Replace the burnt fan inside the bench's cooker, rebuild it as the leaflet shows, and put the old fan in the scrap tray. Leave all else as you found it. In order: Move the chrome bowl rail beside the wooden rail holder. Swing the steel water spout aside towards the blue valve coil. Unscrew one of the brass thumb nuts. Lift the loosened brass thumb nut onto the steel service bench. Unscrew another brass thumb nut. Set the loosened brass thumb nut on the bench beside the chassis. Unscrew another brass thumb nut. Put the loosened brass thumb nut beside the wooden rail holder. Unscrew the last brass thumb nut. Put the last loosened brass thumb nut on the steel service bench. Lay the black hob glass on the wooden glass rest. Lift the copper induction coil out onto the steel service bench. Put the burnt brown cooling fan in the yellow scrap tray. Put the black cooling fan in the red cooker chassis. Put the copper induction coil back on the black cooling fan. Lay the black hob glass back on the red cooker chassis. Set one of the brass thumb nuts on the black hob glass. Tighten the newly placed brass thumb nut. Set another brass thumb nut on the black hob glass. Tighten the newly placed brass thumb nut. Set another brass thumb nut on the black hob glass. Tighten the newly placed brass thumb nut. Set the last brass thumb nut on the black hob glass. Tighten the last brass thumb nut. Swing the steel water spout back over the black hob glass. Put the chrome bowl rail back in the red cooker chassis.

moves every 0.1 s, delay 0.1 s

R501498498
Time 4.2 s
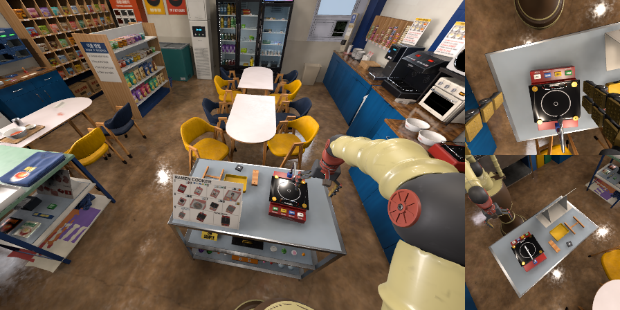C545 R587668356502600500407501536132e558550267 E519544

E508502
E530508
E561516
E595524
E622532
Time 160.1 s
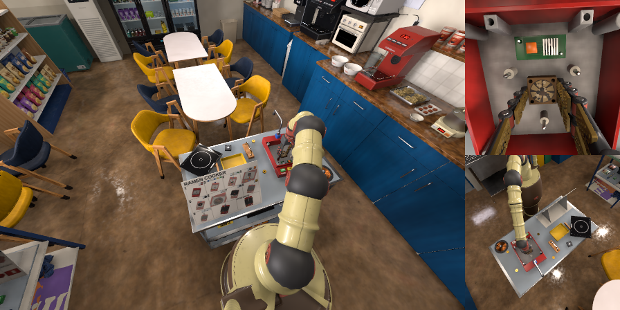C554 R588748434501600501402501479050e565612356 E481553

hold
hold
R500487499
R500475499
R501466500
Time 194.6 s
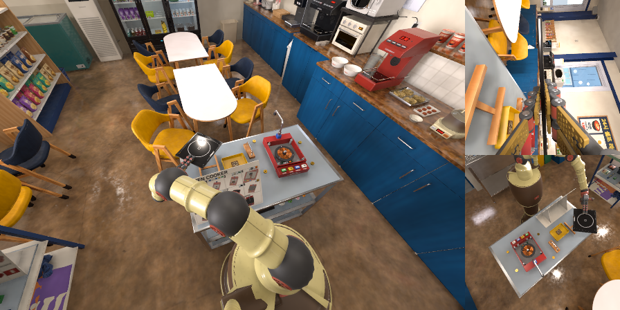C554 R429712401548501588503400500006e448624310 E481553

R504443501
R503442501
R502441501
R500441501
R499444500
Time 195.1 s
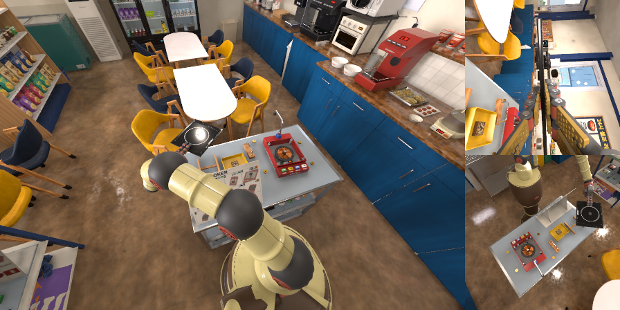C554 R430682402548501588503400500006e454599307 E481553

R499454499
R500466499
R501481500
R501492500
hold
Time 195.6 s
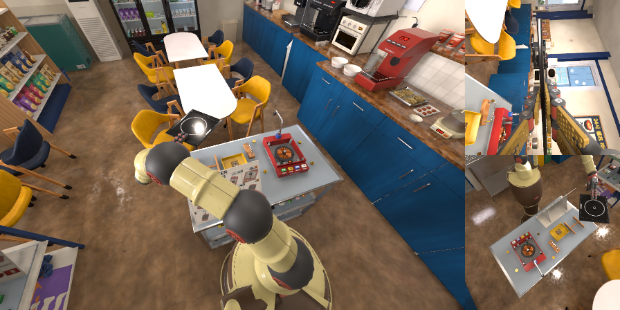C554 R429668402549501587502400500006e457590305 E481553

R502496499503500499500
hold
R502496498503500498500
B500492500
R501497500503500499500 B499479500
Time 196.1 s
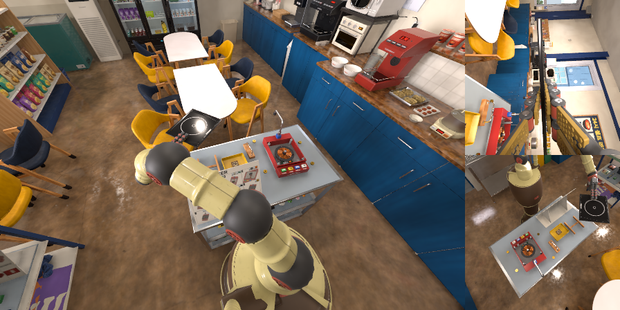C553 R430668402549500587501400499006e459590305 E481553

B499465500
R509495501 B499453500
B499445500
B499442500
R497497498503499498500 B499443500
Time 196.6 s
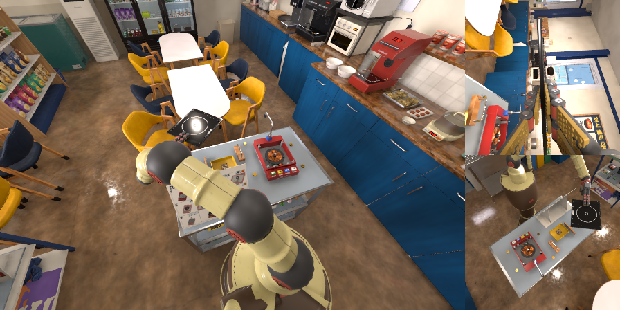C554 R430668402549500587502400499006e457590305 E481553

B499448500
B499458500
R499497498 B500470500
B500485500
hold
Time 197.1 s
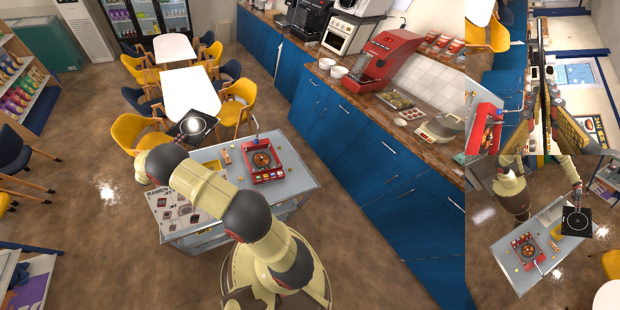C554 R427668401548499588502400498006e454591303 E481553

hold
hold
hold
hold
hold
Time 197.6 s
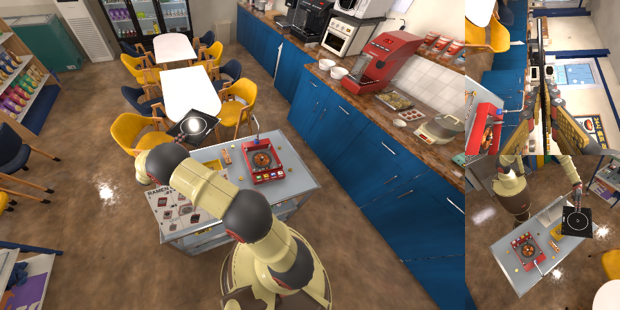C554 R429668402548499588501400498006e458590305 E481553

hold
hold
hold
R514498501502503499500
R529500503502507499500
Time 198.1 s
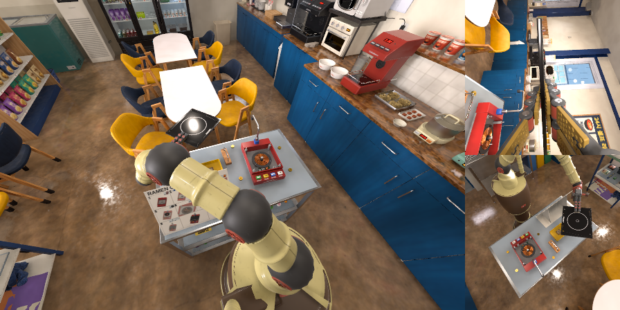C554 R431668402550499587501400498006e458590305 E481553

R542504506502511499500
R549507507502513499500
R552508505503513499500
R551507503503513499500
R551505504502513498500
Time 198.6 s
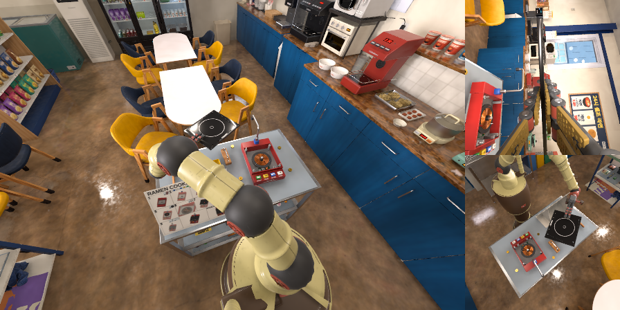C554 R456673406569499573502400497006e462593313 E481553

R552505505501513498500
R553505506502514499500
R552505506502514499500
R552505506501513498500
R553506505501513498500
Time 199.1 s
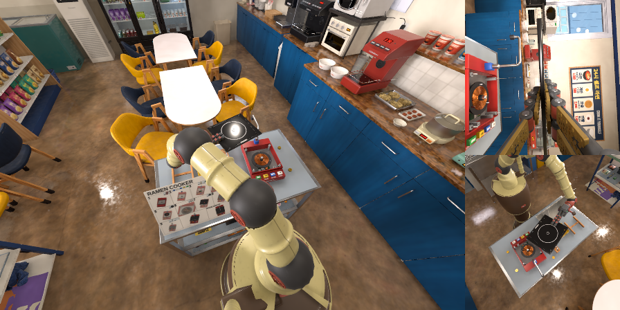C554 R483677409585499552501400497006e470596325 E481553

R553506505502513498500
R553505505501513498500
R552509505501512498500
R549515505501511498500
R542527504501509498500
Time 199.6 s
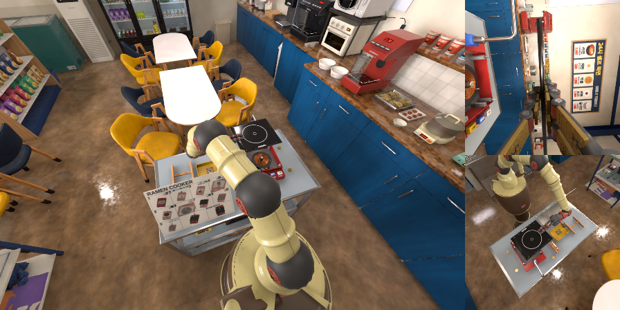C554 R511684413596500529501400496006e481602338 E481553

R533537503501506498500
R521544503
R512545503501500497500
R509545501
R510545500
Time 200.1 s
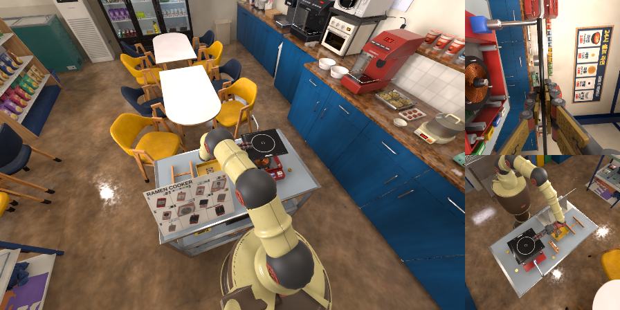C554 R522708415597498523499400496006e484622346 E481553

R509541500500499499500
R506535499
R503524499
R502516499
R502512499
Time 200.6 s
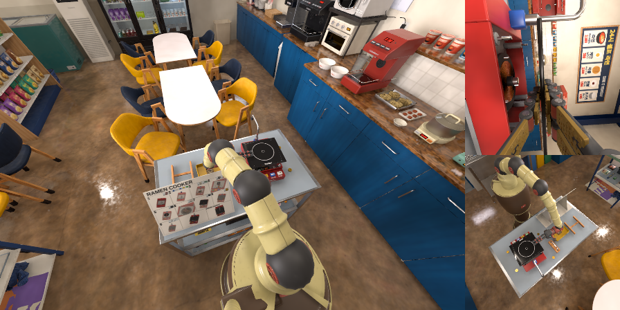C554 R524726415597499523500400496006e484638349 E481553

R502512498
R502507498
hold
hold
R502497499500500497500
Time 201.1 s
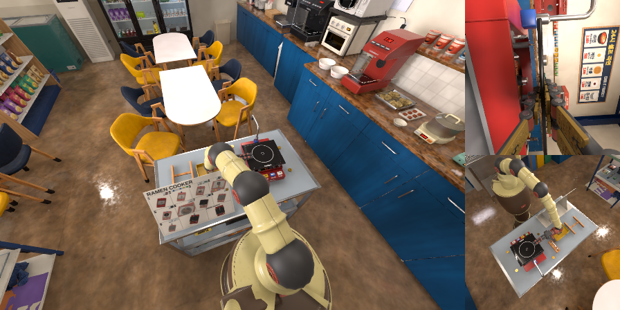C554 R524731414597500523501400496006e484642349 E481553

hold
R501497500500500497500
hold
hold
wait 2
R502497499
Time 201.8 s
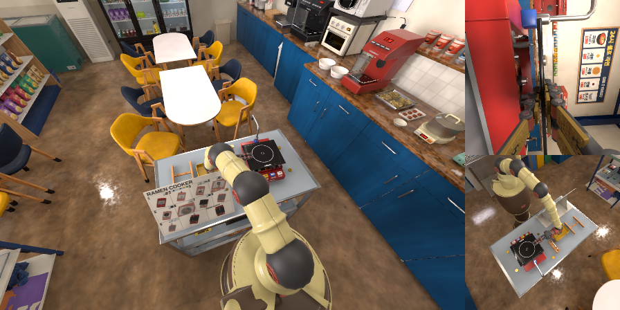C554 R524731415597499523500400497006e484642349 E481553

R503498499
hold
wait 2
R500497500500500499500
R500498500499501500500
R501498500500501501500
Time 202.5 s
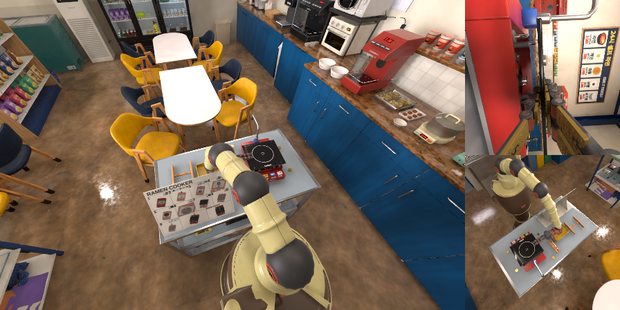C554 R524731415597500523501400498006e484642349 E481553

R502498499500500501500
R502498499500500501500
R501498499500500501500
R502498500500500501500
R502499500500500501500
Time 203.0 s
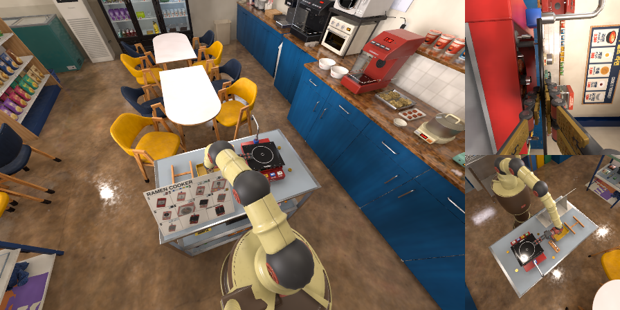C554 R524732415597507523507400499006e484638349 E481553

R502499499500500501500
R502499500500500501500
R502498500500500500500
hold
hold
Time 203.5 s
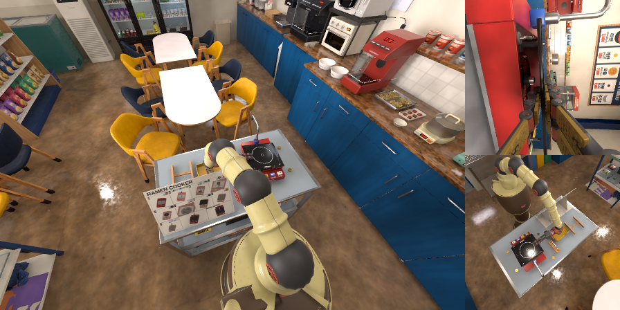C554 R525733415597512522512401500006e485636349 E481553

hold
R502498499500500502514
R502498499500500502510
hold
hold
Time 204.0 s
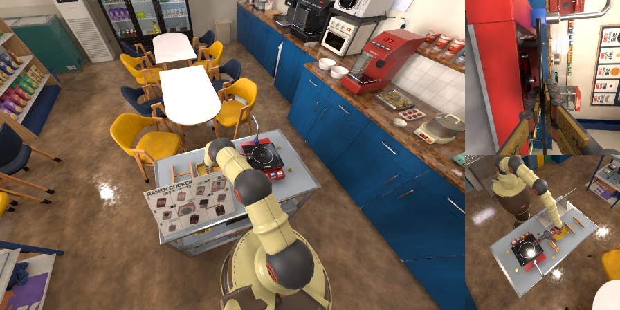C554 R525733415597513522514401501011e485635349 E481553

hold
hold
R500498499
R494497497
R487496495
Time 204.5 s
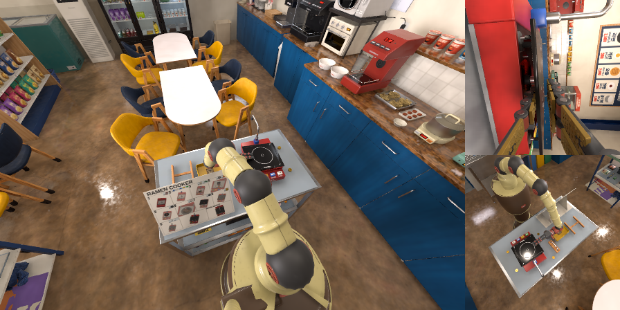C554 R524733415597513522513401501017e484635349 E481553

R482495494
R481495494500500500513
R487500495
R493505498
R497508499
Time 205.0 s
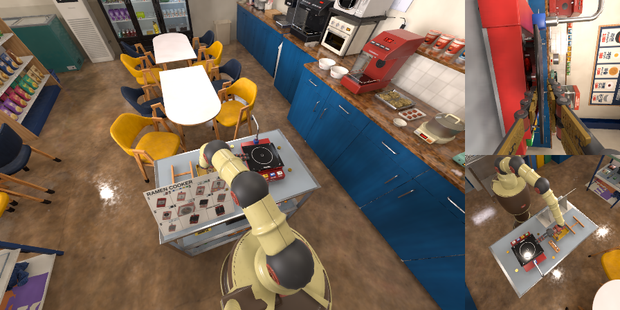C554 R516733413597513522513401501021e480637347 E481553

R498507499
R493505497
R486499495
R482497494
R482497495
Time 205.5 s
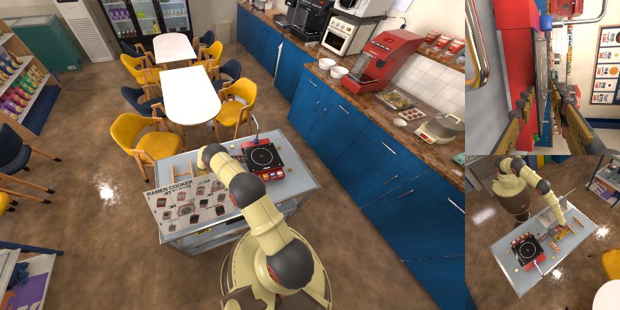C554 R511736412597513522513401501030e476640345 E481553

R489497497
hold
hold
hold
hold
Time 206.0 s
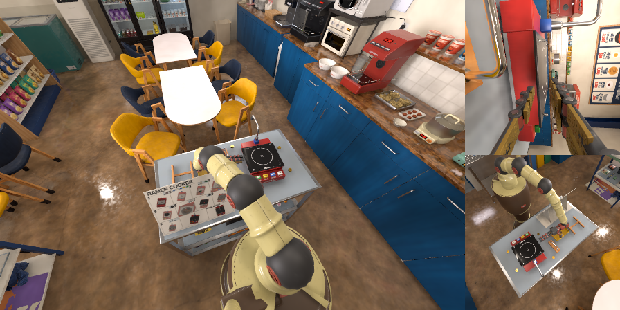C554 R507735411597513522513401501030e475641345 E481553

R499488498501500501500
R498480496503500503514
R499483493510502511500
R502493489518505519500
R503499488525509526500
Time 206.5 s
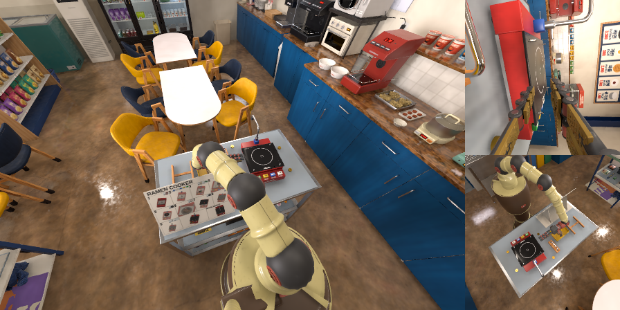C554 R507730409595521523524403490030e476627342 E481553

R504502486529513531500
R504503486529517533500
R504503485527520533500
R504504485525524532500
R503503486523527531500
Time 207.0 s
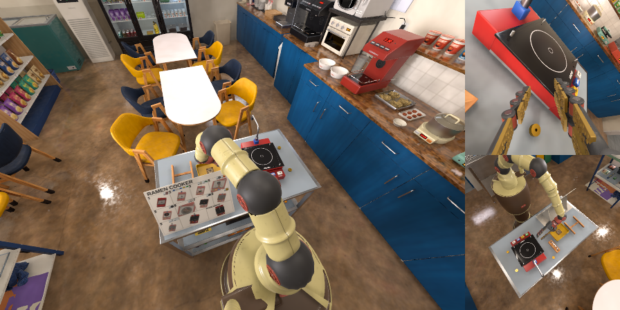C554 R508732401577561519557449435044e487601337 E481553

R503503486521529531500
R503503486518531530500
R503502486515534529500
R503502486512535529500
R503502485508537528500
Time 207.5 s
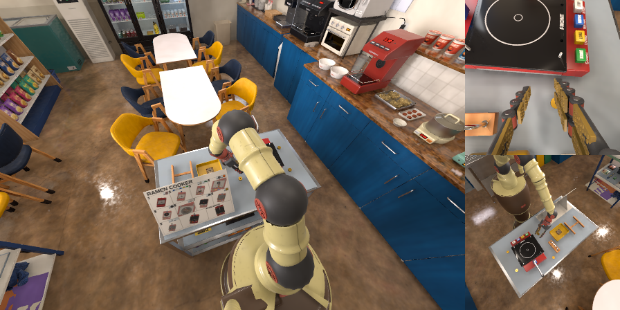C554 R509735393543590511519503402044e504584332 E481553

R504503484505537527500
R503504487502535525500
R503507489499531521500
R502512494498521514500
R501516497498511507500
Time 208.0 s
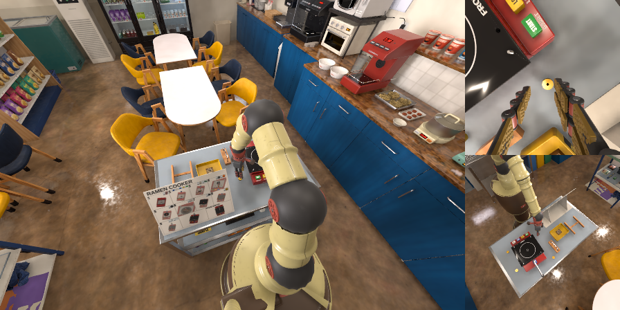C554 R509739386505600503455505411044e518580334 E481553

R500511498499504503500
hold
hold
hold
hold
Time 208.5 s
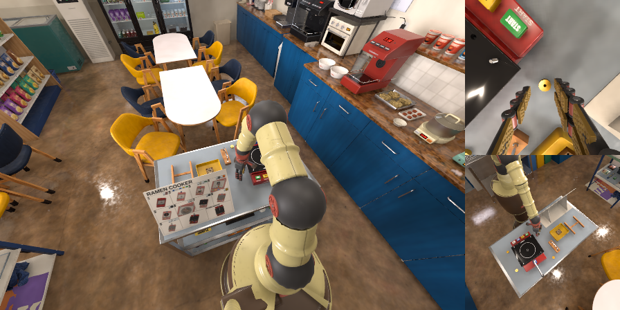C554 R509743385501600501449501414044e519582335 E481553

hold
hold
hold
hold
R500499499
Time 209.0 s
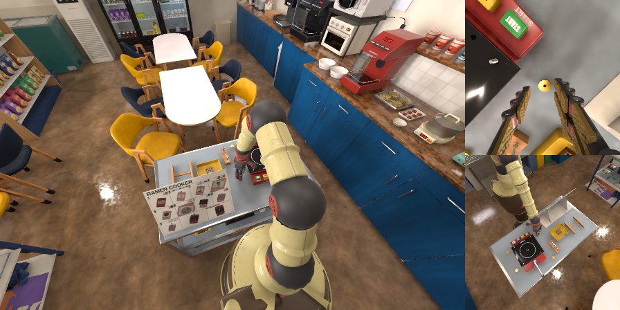C554 R509743386501600501449501414044e519582335 E481553

hold
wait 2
R499508498
R498517497500500500471
R499521497
R500517501
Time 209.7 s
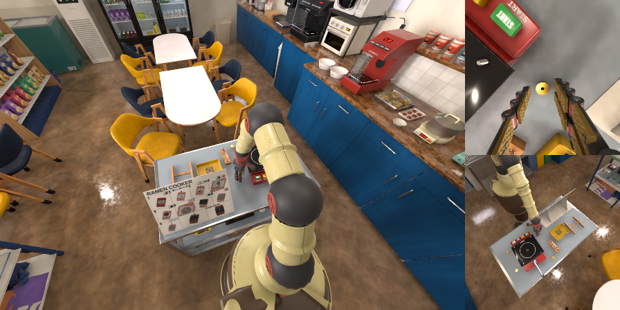C554 R508749385501600501449501414044e518587338 E481553

R501509500
R501501499
hold
hold
hold
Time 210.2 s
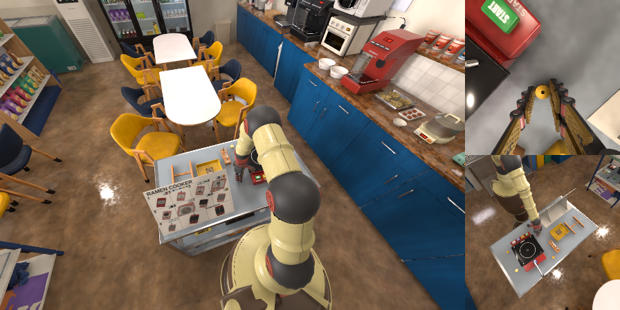C554 R508752385501600501449501414025e518589339 E481553

hold
R500488499500495500500
R500476498500488500500
R504468500500475500500
R509467501500462500500
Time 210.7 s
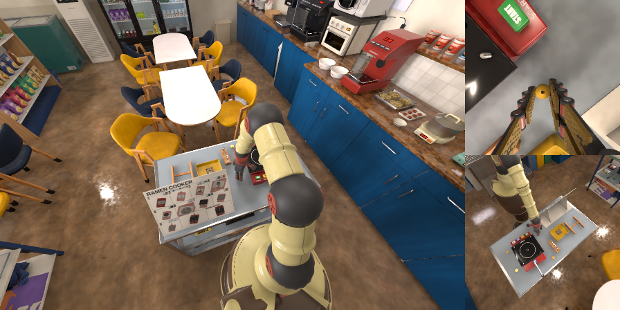C554 R509744385501600502468502405024e519582335 E481553

R515466504500454500500
R520467505499451500500
R523467507499450500500
R524467509500450500500
R525467508500450500500
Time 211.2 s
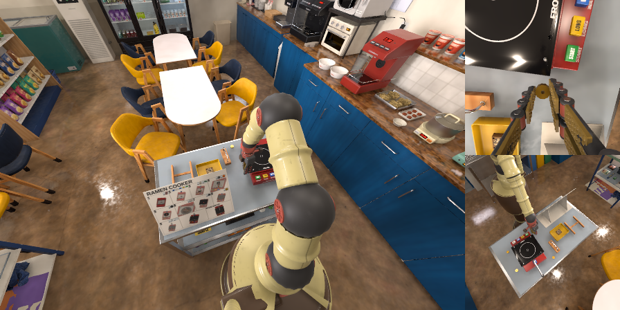C554 R519726390499600501555502417024e526571329 E481553

R525468506500451499500
R522474505500457499500
R517483504500466500500
R511497503500478500500
R506507502500489499500
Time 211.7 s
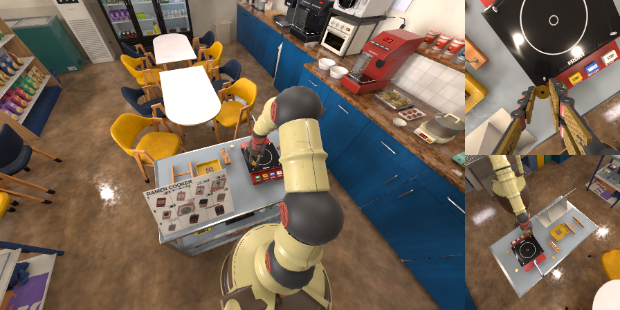C553 R529716394498600500596502472024e532566326 E481553

R502507499500496499500
Re500509499
hold
R500498498
hold
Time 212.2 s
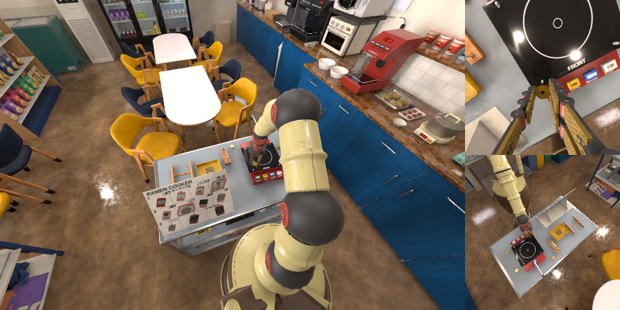C554 R530718393499600500597501476024e532567326 E481553

hold
hold
hold
R500506497
R501515496
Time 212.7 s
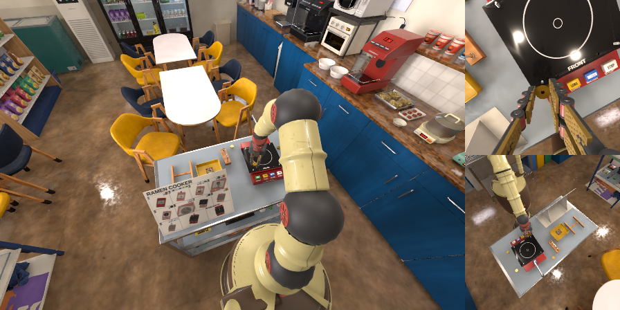C554 R530719394499600500597501476024e532568326 E481553

R501519496
R500517497
R499513497
R499509497
R500506499
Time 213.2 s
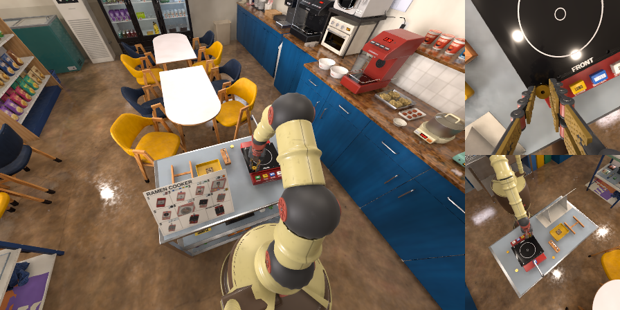C554 R530729392499600500597501476024e532573330 E481553

R500506499
R500504499
hold
hold
R500496499
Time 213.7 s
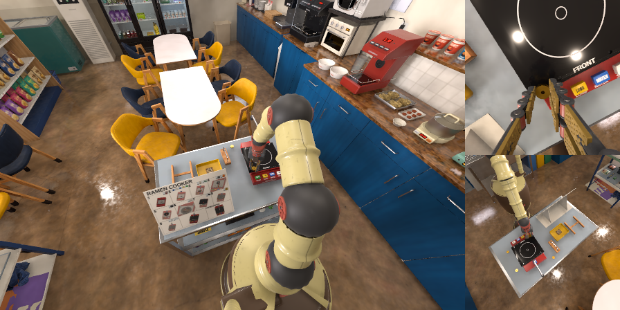C553 R529730393499600500597501476024e532574332 E481553

R500487499
R500479499
R500476498
R500478498
R499481499
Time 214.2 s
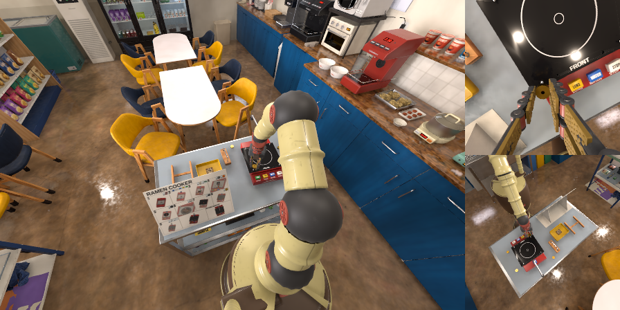C554 R529721392499600501597501476024e532568326 E481553

R499489500
hold
hold
R500498499
hold
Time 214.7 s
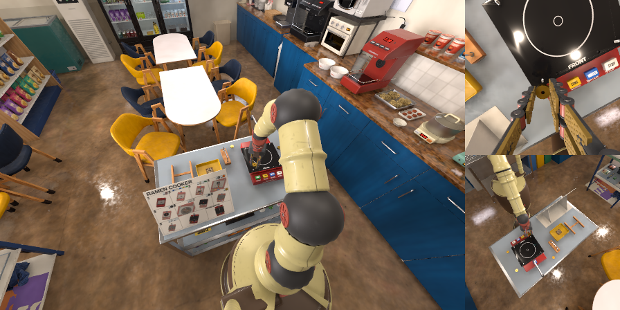C554 R529718392499600500597501476024e532567325 E481553

hold
R500506499
R501515500
R501519500
R500518499
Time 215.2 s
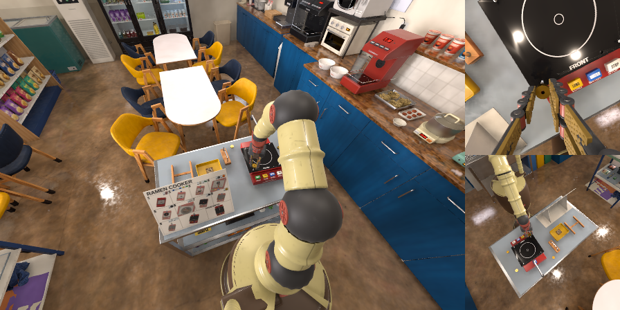C554 R529724393499600500597501476024e532571329 E481553

R500514498
R501510498
R501506499
R500506499
hold
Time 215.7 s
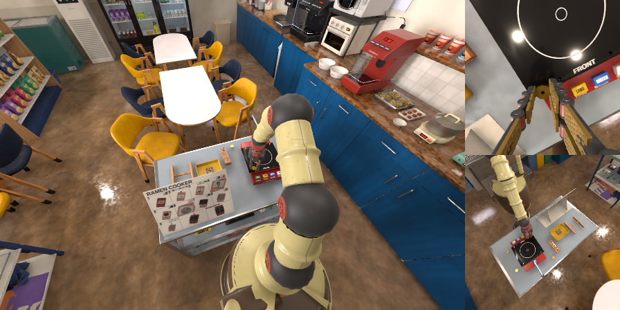C553 R530730393499600500597501476024e532574332 E481553

hold
R500496498
R501487498
R502479499
R501475498
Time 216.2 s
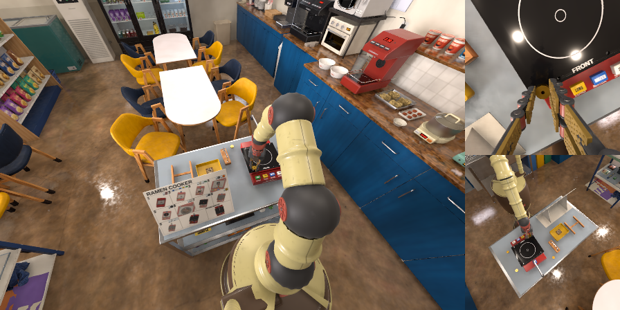C554 R530725392499600500597501476024e532571328 E481553

R500476497
R500480497
R500489499
R500496500
hold
